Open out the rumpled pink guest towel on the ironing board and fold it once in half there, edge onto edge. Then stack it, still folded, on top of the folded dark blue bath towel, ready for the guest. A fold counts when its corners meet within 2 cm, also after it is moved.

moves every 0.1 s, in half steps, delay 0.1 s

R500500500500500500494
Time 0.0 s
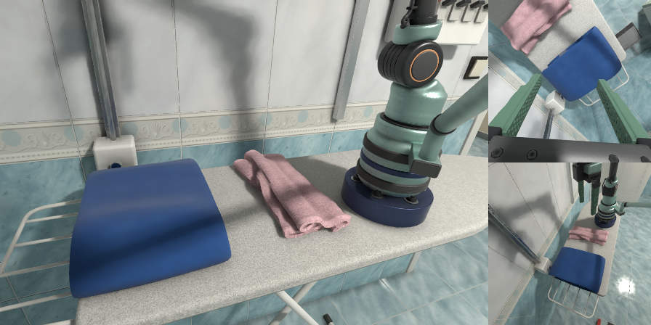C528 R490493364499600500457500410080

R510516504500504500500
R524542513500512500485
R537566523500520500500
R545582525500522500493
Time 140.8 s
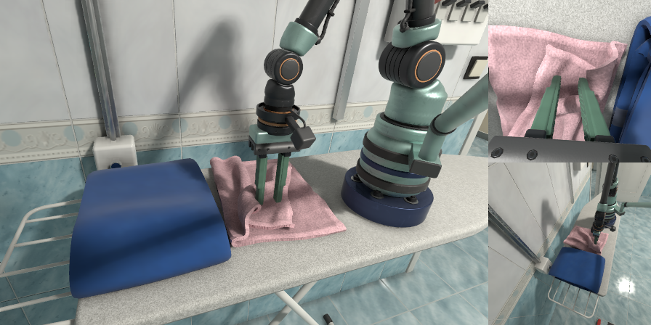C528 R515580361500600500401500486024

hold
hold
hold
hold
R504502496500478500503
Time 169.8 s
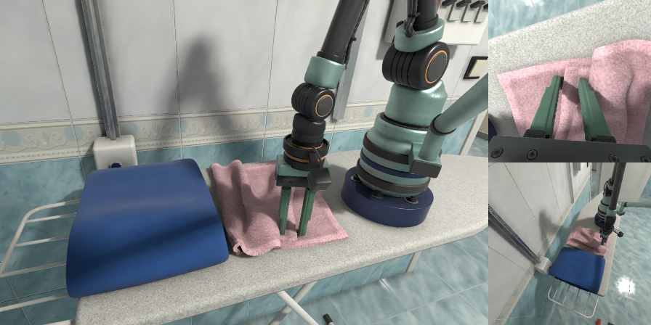C528 R526590351500600500400500503026

hold
R500502500
R500502500500500500488
hold
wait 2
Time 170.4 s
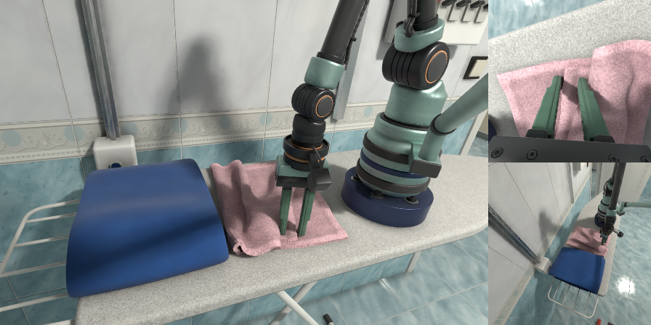C528 R526590351500600500400500503014

hold
hold
R501502499500500500493
R501502499500500500493
hold
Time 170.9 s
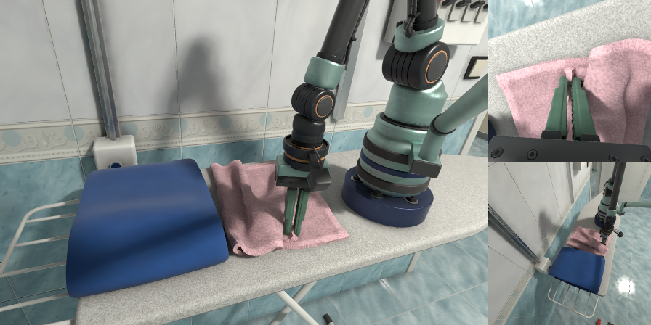C528 R526590351500600500400500503005

hold
hold
R500502500
hold
hold
hold
hold
hold
R500502500
hold
hold
hold
hold
hold
hold
hold
hold
R500502500
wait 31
R501488504501500499500
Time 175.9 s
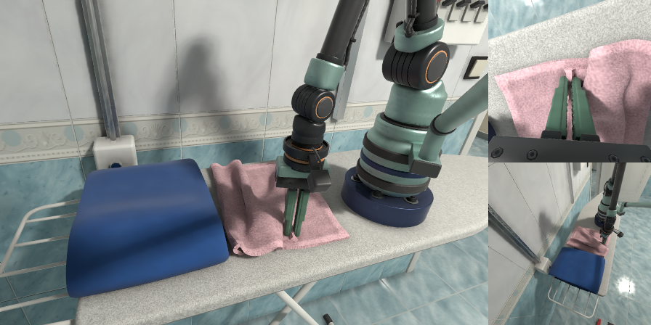C528 R526591351500600500400500503005

R503474506501498496500
R504464507503498494500
R507458510503498494500
R509456511504496493500
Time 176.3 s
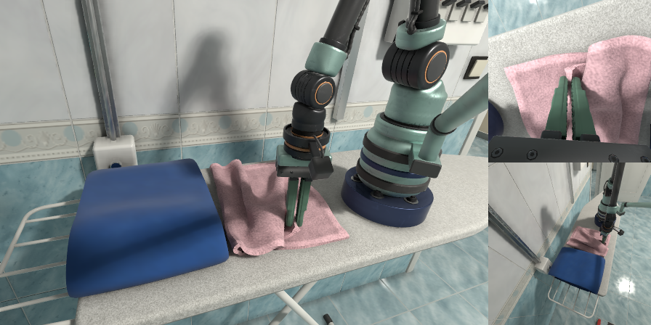C528 R527583353503600502400503502005

R510458513503494492500
R513458516503494492500
R517460517503492492500
R516466513503492492500
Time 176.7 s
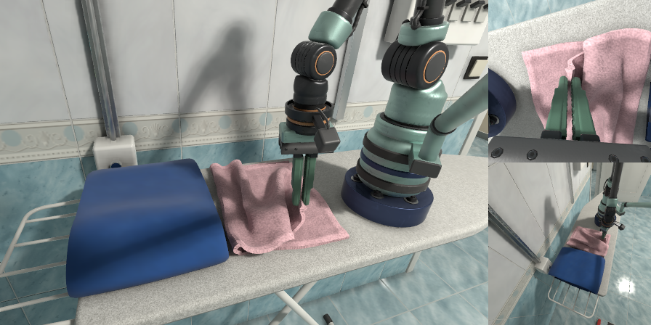C528 R529574356509600504400509497005

R513474510501494493500
R508486506501498496500
hold
hold
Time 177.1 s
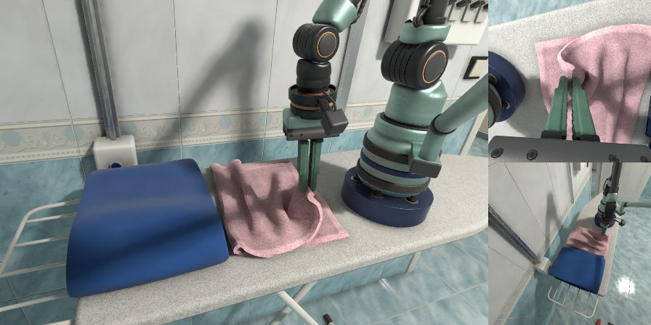C528 R531570357512599505401512495005

hold
hold
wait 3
R514506500504498493500
R528512500507496487500
